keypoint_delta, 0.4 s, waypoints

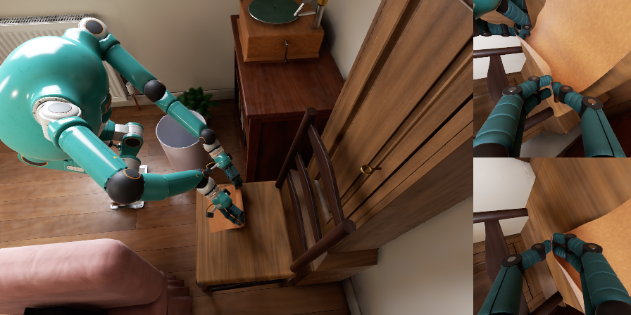R 19 978 352, 64 63 -43, -55 77 31, 0, tips 0 -6 143, 12 8 146, -12 9 146. L 6 987 511, 53 56 -64, -30 83 47, 0, tips 0 7 145, 12 -8 146, -12 -7 146. Camera 1502, 0 84 55, 100 0 0

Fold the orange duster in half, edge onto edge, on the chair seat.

R492440499483518498480515498t500512494i500489496m500488495 L503442502461521496469525497t500485492i500512495m500511494
